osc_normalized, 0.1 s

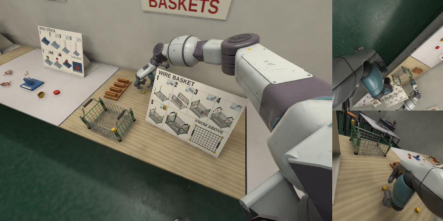R 829 -217 889, -5 12 -99, 13 99 11, 14, tips 24 34 134, 26 82 136, 9 55 93. L 522 592 1136, 33 -94 3, 5 5 100, 5, tips 24 -40 133, 27 -76 136, 9 -54 93. Base. Head -27 51. Camera 160 -35 1479, 56 -29 -77, -46 -89 0

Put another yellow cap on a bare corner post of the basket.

[-0.005, 0.029, -0.038, 0.000, 0.000, 0.000, 0.77, 0.000, 0.000, 0.000, 0.000, 0.000, 0.000, 0.000, 0.000, 0.000, 0.000, 0.000, 0.000, 0.000, 0.000, 0.000, 0.92, 0.000, 0.000, 0.000, 0.000, 0.000, 0.000, 0.000, 0.000, 0.000, 0.000, 0.000, 0.000, 0.000, 0.000]
